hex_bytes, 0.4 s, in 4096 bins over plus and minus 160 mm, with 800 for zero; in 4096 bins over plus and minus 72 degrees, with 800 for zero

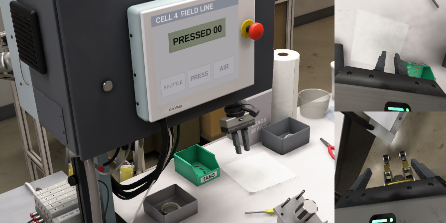R -416 817 1756, 0 100 0, -99 0 17, 110. L 199 934 1587, 16 96 -24, -87 2 -50, 23. Camera 1033, -3 44 90, 100 6 0

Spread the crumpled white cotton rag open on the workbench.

800801800800800800000B00948ABD7C984988AC8B
